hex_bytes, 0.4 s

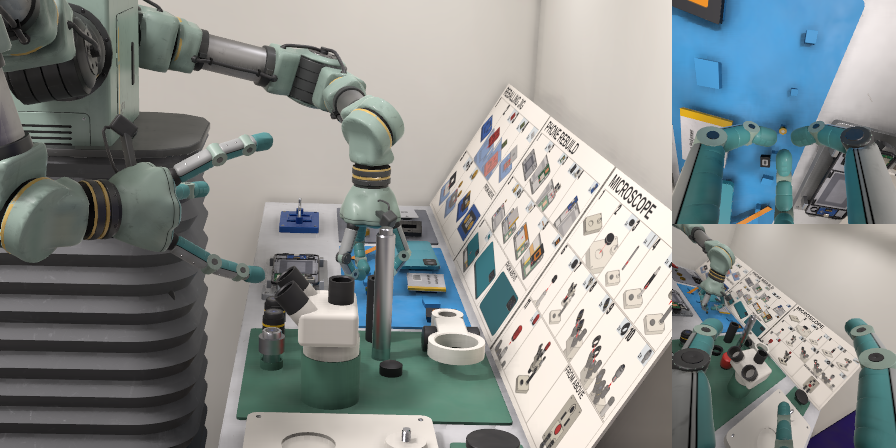R -100 284 1179, 80 7 59, 59 -3 -80, 142, tips 0 -82 147, 71 41 147, -71 41 147. L 66 520 1680, 0 100 0, -70 0 -72, 18, tips 0 17 132, 15 -9 132, -15 -9 132. Base. Camera 1313, 1 25 97, 100 -3 0

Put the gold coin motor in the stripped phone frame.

8008008008008008000008008008008008008008008008007FD7ED8CD7DD7E67FFDE9800800800800800800800800800800800800
